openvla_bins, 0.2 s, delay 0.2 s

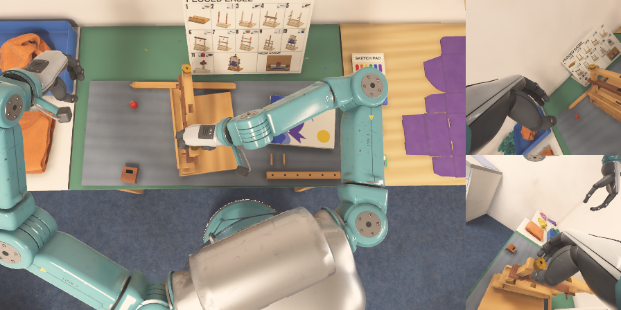R -97 -24 838, -20 19 96, -97 -21 -16, 29, tips 14 25 124, 24 70 125, 6 69 125. L -339 -147 681, -1 18 98, -5 98 -18, 33, tips 15 -23 125, 24 -70 125, 7 -71 126. Base. Camera 1154, 0 -18 -98

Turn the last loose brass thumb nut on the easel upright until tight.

127 127 128 142 114 62 83 128 129 128 128 128 128 128 128 128 128 128 128 128 128 128 88 128 128 128 128 128 128 128 128 128 128 128 128
